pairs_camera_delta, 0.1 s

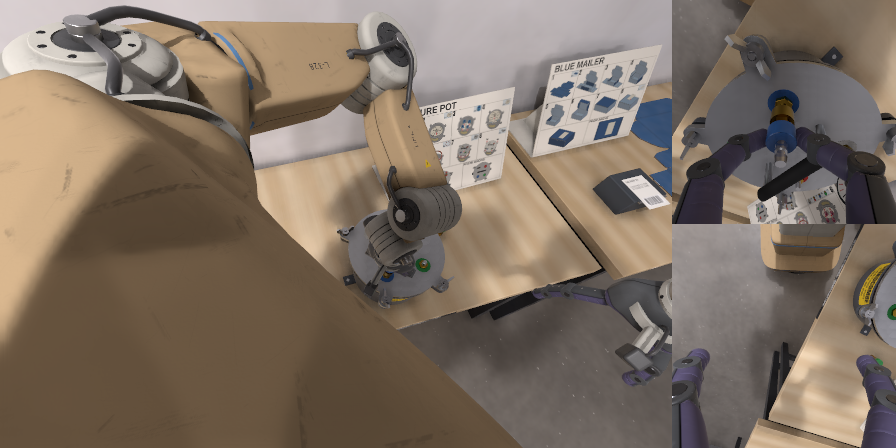R 369 161 431, 0 50 87, -57 -71 41, 126, tips 0 -74 146, 0 74 147. L 122 93 654, 15 31 94, -85 -44 28, 18, tips 0 16 145, 0 -19 146. Base. Head 55 60. Camera 823, 0 -50 -87

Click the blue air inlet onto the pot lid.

R: position x=+0 y=+0 z=+0 | L: position x=+0 y=+2 z=+4 grip=-15 thumb thumb_x=+0 thumb_y=-29 thumb_z=-17 index index_x=+0 index_y=+44 index_z=-28 | base forward=+0 left=+0 turn_left=+0.0
